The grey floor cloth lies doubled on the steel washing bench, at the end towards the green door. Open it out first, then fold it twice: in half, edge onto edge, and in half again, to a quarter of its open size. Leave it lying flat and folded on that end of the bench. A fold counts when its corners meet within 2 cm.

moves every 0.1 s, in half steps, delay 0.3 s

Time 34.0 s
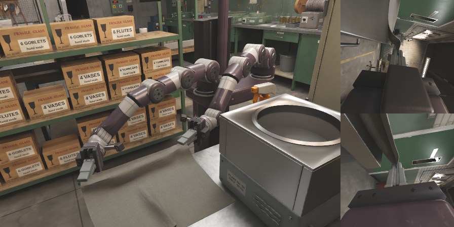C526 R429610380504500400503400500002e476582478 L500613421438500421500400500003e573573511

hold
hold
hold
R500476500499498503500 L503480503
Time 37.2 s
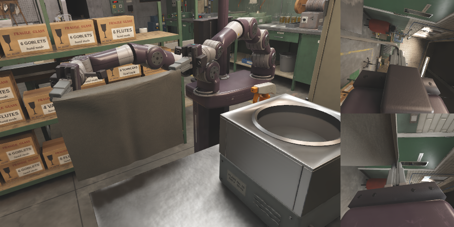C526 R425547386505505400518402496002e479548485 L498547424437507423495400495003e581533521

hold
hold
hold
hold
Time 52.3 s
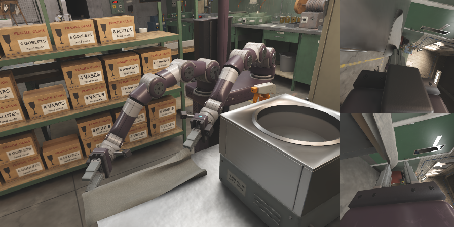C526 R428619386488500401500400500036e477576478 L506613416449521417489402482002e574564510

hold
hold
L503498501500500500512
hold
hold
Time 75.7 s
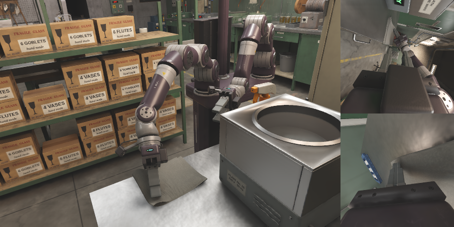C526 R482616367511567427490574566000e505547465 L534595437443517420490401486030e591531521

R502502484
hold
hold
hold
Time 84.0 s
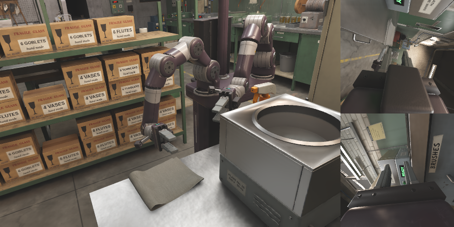C526 R495610419545484412507599486036e489558487 L534595437443517420490401486030e591531521

R521502460531500515497
R515510476523500512500
R508516490512500508500
R503512497506500504500
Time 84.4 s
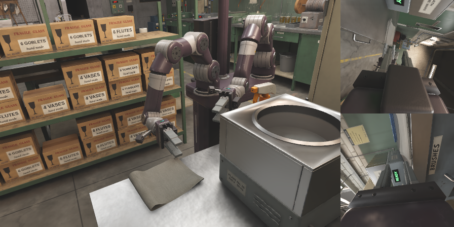C526 R499610410545511412495599510036e496545486 L534595437443517419490401486030e591531521

R501506502
R498502510
R494502516
R494502520499500498500
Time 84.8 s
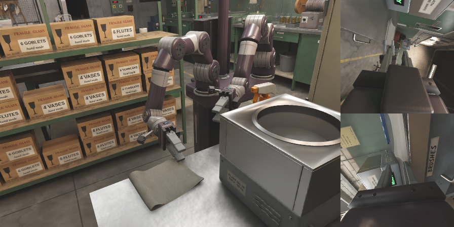C526 R501613408544521413490598518032e499542485 L534595437443517420490401486030e591531521

R492502521496500495500
R492504521490500493500
R493506519483500492500
R494510516480500489500
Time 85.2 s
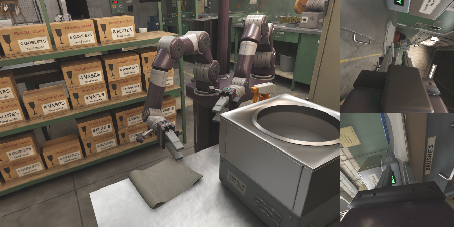C526 R500613410545519413491598517032e498542486 L534595438443517420490401486030e591531521

R495512513476500486500
R497508508471500484500
R499506507469500485500
R499508507470502487500
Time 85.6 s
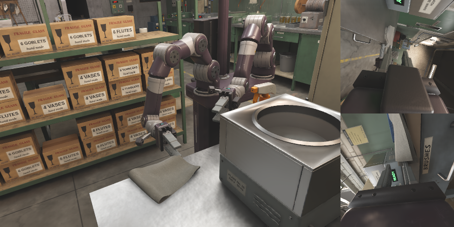C526 R498614414546505411498600505033e494548486 L534595438443517420490401486030e591531521

R499508507475502487500
R500504504483500492500
R502500504494500496500
hold
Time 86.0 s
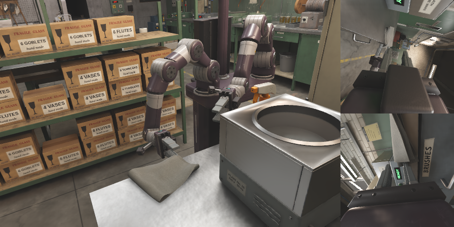C526 R497617415545481413508598483033e490562484 L534595438443517420490401486030e591531521

hold
hold
hold
hold
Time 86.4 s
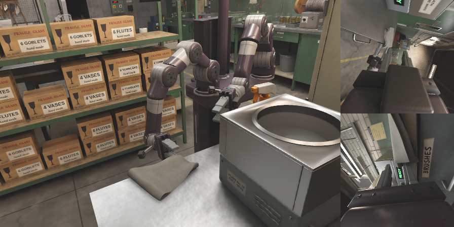C526 R497617415544476414511597479033e489567483 L534595437443517420490401486030e591531521

R504498498501498502500
R505498496504496505500
R503496497510496507500
R505496496518496510500
R506496493525496513500
R506496493532498517500
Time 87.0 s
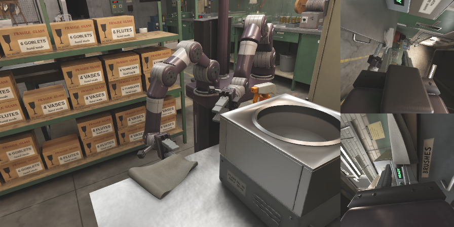C526 R497617415546479414509598481033e489567483 L534595438443517420490401486030e591531521

R506498493534500518500
R506498495534500518500
R505498496534498518500
R504500494534498518500
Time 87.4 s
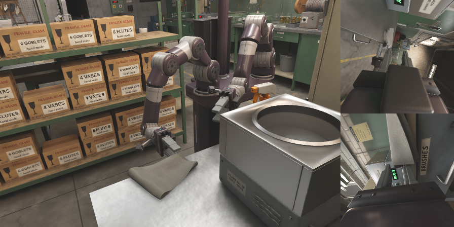C526 R498617414548501412499600501033e491556485 L534595438443517420490401486030e591531521

R506500493534498518500
R506500495534500518500
R505500496534500518500
R505500496534498518500
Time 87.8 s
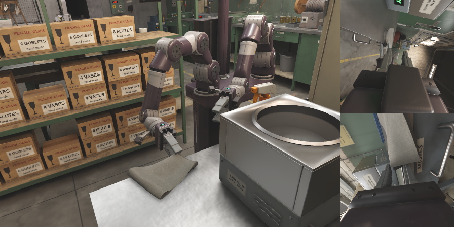C526 R498617413547529416487596526033e496543487 L534595438443517419490401486030e591531521

R506500495535498519500
R505502496535500519500
R505502496534500518500
R504502494534500518500
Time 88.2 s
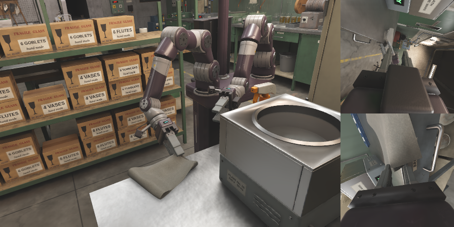C526 R499618412541555428475583549033e502533487 L534595437443517419490401486030e591531521

R503502497533500516500
R503502497531500515500
R503504497526500515500
R501506497521500513500
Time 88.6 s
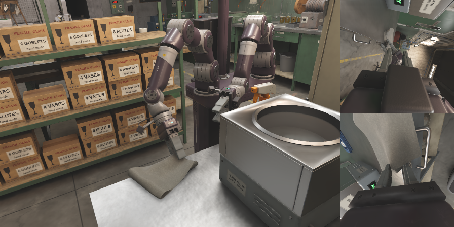C526 R500619411532577445465564568034e508527484 L534595438443517419490401486030e591531521

R502508499515500509500
R502510499509500505500
hold
hold
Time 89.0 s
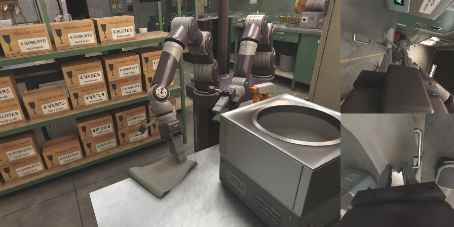C526 R500620410524588460460547579034e512525480 L534595437443517420490401486030e591531521

hold
hold
hold
R504506500503500501500
hold
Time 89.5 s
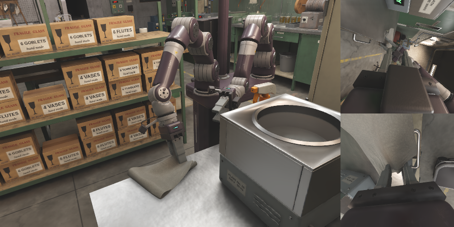C526 R500620410523589461459545580034e512525479 L534595438443517420490401486030e591531521

R503504501505500498500
R504504505514506492500
R504504509524512485510
R503504512528514483500
R504500509528514483507
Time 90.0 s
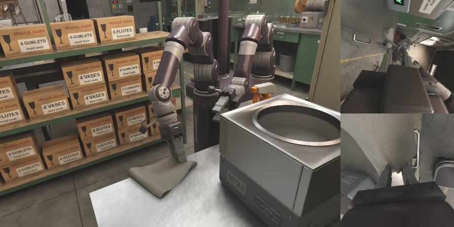C526 R500620410523590463460544580034e512525479 L534595438443517420490401486030e591531521

R508498507529514482500
R512496503530516484500
R519496498530516484500
R522496495529514482500
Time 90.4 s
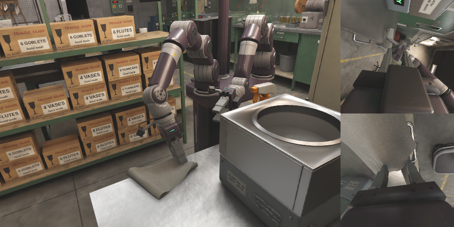C526 R500620411530592476472532590052e510528475 L534595437443517420490401486030e591531521

R523496492528514483500
R526496490528514483500
R530496489527514481500
R532498488524512485500
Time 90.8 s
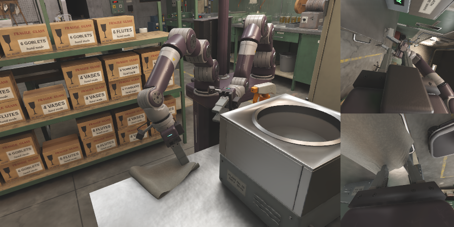C526 R503618410540591492486515598051e508534470 L534595438443517420490401486030e591531521

R532500488516508491500
R532502488
R532504488
R533504490
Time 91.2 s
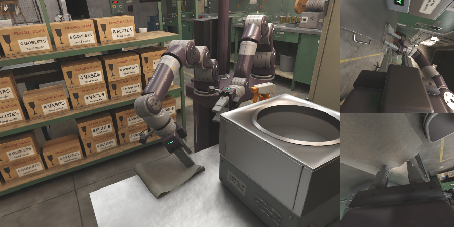C526 R508617407550587504497498600051e508543464 L534595437443517420490401486030e591531521

R531504491
R527504492
R517504494
R513504499
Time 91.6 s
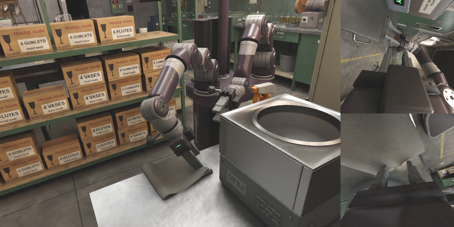C526 R515617404551586505498495600051e511545461 L534595437443517420490401486030e591531521

R507504501
hold
hold
R500506504499486503500
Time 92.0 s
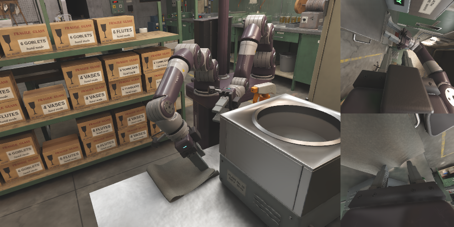C526 R518617402551586505498495600051e512545460 L534595437443517420490401486030e591531521

R496506506494472507500
R496508506488470508500
R496508506483472506500
R497506503477482504500
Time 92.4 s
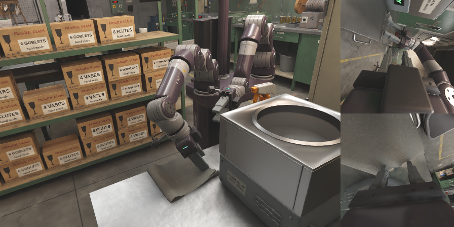C526 R518617402549587507492497600051e513546460 L534595438443517420490401486030e591531521

R501502502473494503500
R500500500467502504500
R500500500463504506500
R500500500461504506500
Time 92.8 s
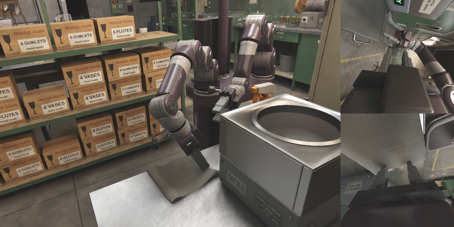C526 R517617403545589501476511596052e514543461 L534595438443517420490401486030e591531521

R501500502465504505500
R501504502477502502500
hold
hold
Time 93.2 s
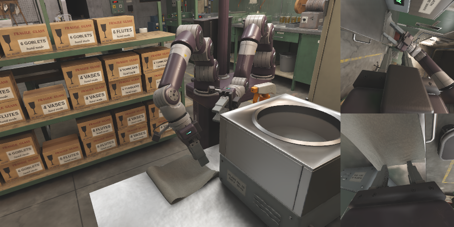C526 R517615403541588477477535591051e515531470 L534595438443517420490401486030e591531521

hold
R506498504498500501489
R509492505498500501466
R512498503
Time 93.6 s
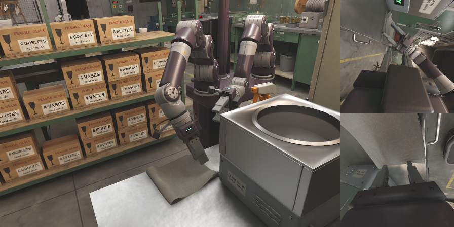C526 R517615403541587471478540589051e516528473 L534595438443517420490401486030e591531521

R512510503500500500496 L501498502502500499495
R508516503 L497506488507496497500
R504516505 L491516469512494492495
R499510513499494498500 L486524458517492490500
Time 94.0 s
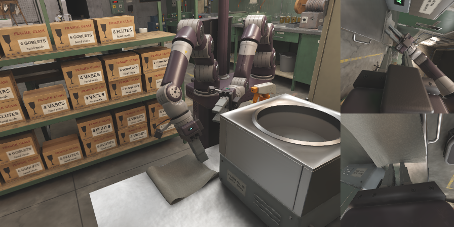C526 R518615403540587471478540589012e517527474 L534595437443518420490402486030e591531521

R497508523499488498500 L485528452521490488495
R496508530502486499500 L484530450520490487500
R496508535503484501500 L484530450520490487495
R497508537502484499500 L485528452521490488500
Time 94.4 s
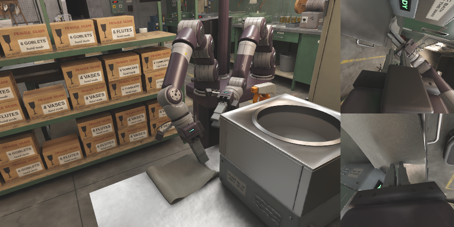C526 R519617404542586471475541588011e516527473 L532600430449529419485404475015e589533519

R496508535502484499500 L487524456519490489497
R498508525502488499500 L490514472512494492500
Re497504497 L492504493e496518495
hold
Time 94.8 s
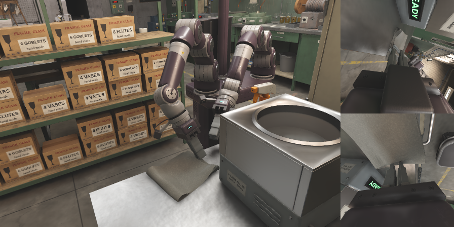C526 R517617411544586476466542584011e515526475 L529606418459546422479411459005e585540513

hold
R502508505
hold
hold
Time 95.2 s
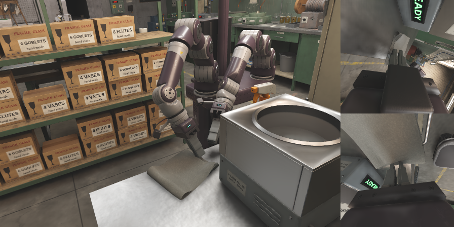C526 R517617412545586477462542583011e514526476 L527608416461550423478413455005e584545511

hold
hold
L501498502
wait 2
L501498502
hold
L500498500500500500497
R501508513502496499500 L498504490504498498500e494514492
R498508521502492499500 L494512476509496496500
R498508521502492499500 L492512477509496496500e487528482
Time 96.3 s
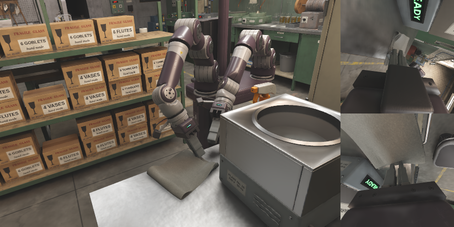C526 R517617412545586477462542583011e514526476 L527608416461550423478413455003e583545511

L496510491506498495500
R502508510503498501500 Le499518503
R503508507
hold
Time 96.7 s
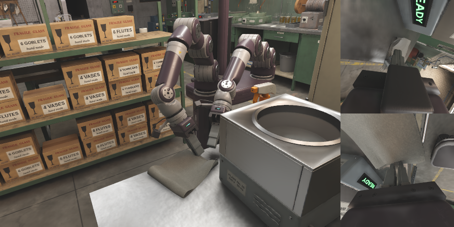C526 R516617415546586479459542581011e514525476 L526610411465555424477417450000e582549508

hold
hold
hold
R494496507502500499504
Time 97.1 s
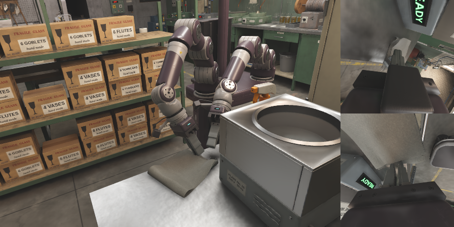C526 R516617415546587480458541581011e514526477 L526610411465556425476417449000e582551509

R487484510499500498507
R484480509488500492500
R485478507475500487500 L502498504
R485480507469500485500 L495506498500502500500
R485482507467502486504 L487518491500506500500
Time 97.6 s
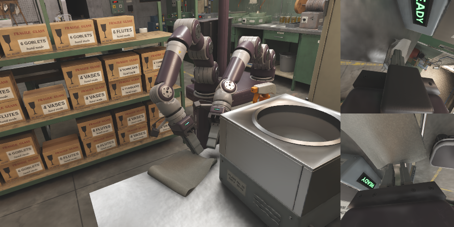C526 R515616416546586480459541581018e514526478 L526611411465556425476417449000e582551508

R485484505467502484500 L483526486502508499500
R485486505468502483503 L484526488502506499500
R488488508468502483500 L488524492
R493488510467502484500 L497520497
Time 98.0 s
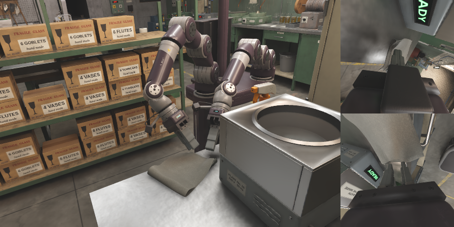C526 R511612417555575463464561570022e509524483 L524613410464556426475417449000e581554507

R496490511467500484500
R498494510467500484504
R500498509467502484500
R500498511467502484503
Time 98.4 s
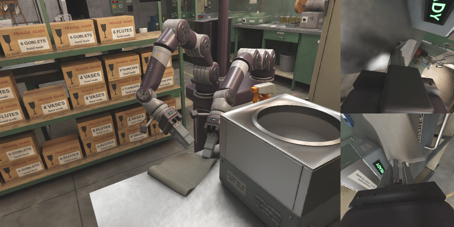C526 R509609418562556446474580553025e504527486 L522619407462558428473418449000e580563505

R500498511467502484500 L502500504
R502498510467502484500
R504500509468500483500
R505500511467500484500
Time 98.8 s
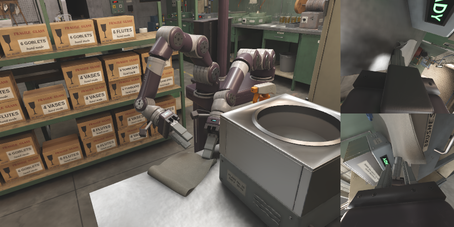C526 R508609420567533434484594532032e497533487 L522619407462557428473418449000e580563505

R507502510467502484500
R506502508467502484500
R509504509468502483500
R509504509471502484500
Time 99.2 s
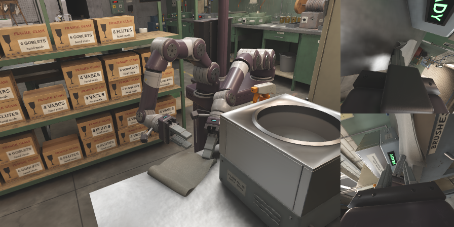C526 R509609421569508428496600508032e491543485 L522619407462557428473418449000e580563505

R505500506482502490500
R503498503
hold
hold
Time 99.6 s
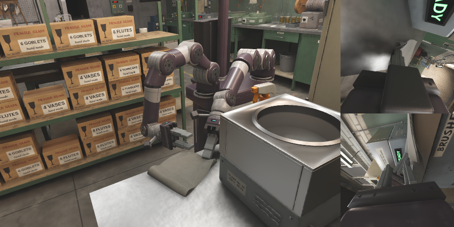C526 R510610423568483428508598484032e488556481 L522619407462557427473418449000e580563505

L502502504
R501500502498498501500 L502504504
R498506501496494500500
R494512501494490501500
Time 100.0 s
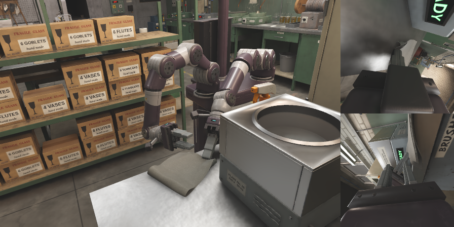C526 R510610423567480429510598482032e488557481 L522619407462557427473418449000e580563505

R494516501493488499500
R494518501493490499500 L502504504
R498518501
R500516500500500500503
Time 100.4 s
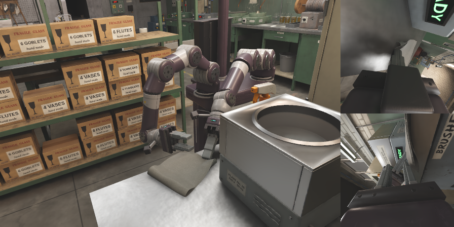C526 R509612423571478433510597479032e487561480 L522619407462557427473418450000e580563505

R500518500500500500503
R499516498
R502508499
hold
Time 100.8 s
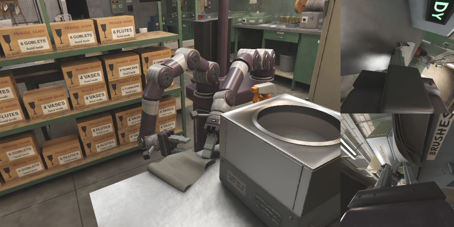C526 R508616423573475436512596477034e485567479 L521619408461557427473418450000e580563505

hold
hold
hold
hold
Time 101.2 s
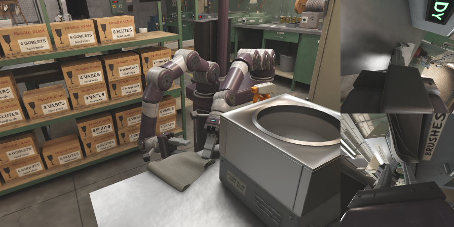C526 R508618423573475437512596476034e485569478 L521619408461557427473418450000e580563505

R498500505499504498500
R492502512496508495500
R489504516495512494500
R488504516495512494503
R490504518495510494503
R491502515495510494500
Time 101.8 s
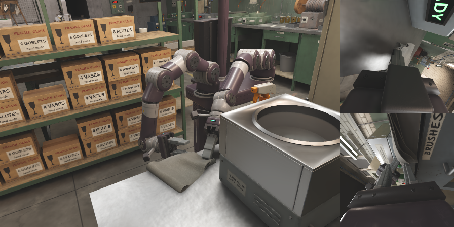C526 R507618424570473434513596474034e485570479 L522619408461557427473418450000e580563505

R495500509
hold
hold
hold
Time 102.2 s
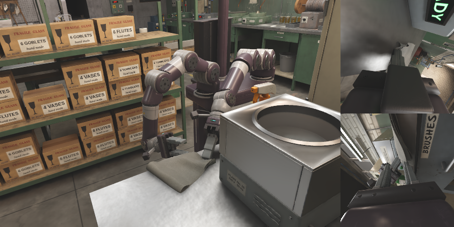C526 R505619428563467430515594470037e483573481 L522619408461557427473418450000e580563505

hold
R504502500501512497506
R508504499503524492509
R511506495503524492500
R510506489499516494500
R511506484
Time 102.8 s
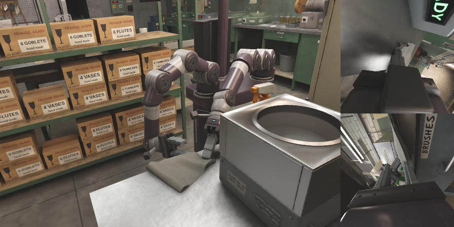C526 R505620427558466426515594469046e483573482 L522619408461557427473418450000e580563505

R511508484499502498500
R509506485
R505504487
R503500492
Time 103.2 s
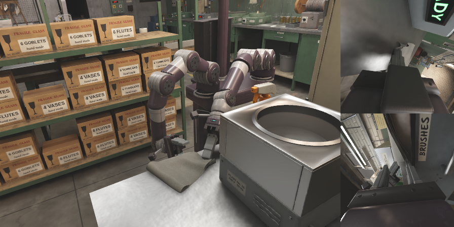C526 R507621425549464421516593468046e486575479 L522619407461557427473418450000e580563505

hold
hold
hold
R496500500496504506500
